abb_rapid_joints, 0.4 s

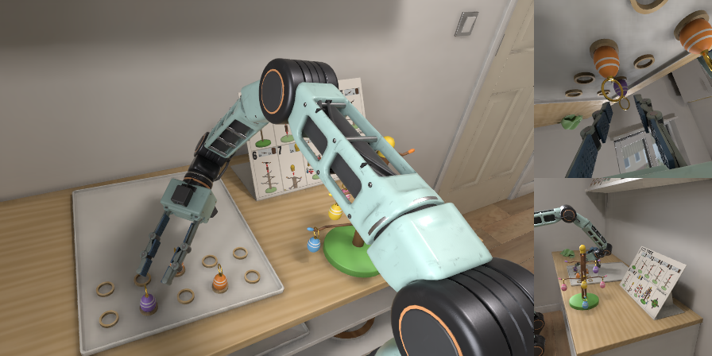R joints 2 71 9 67 33 86 35, 476 204 835, -58 63 -52, -73 -68 1, 44. Torso joints 357. Base. Camera -60 279 1424, 72 -41 -57, -45 -89 7
MoveAbsJ [2.5,71.2,9.1,67.4,33.2,86.1,34.9], vmax, fine, tool0;
g_MoveTo 43.7;
Set_torso [356.6];
Set_base [0.0,0.0,0.0];

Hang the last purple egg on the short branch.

MoveAbsJ [1.1,73.7,9.9,70.8,34.2,79.8,32.9], vmax, fine, tool0;
Set_base [-0.1,0.0,0.0];
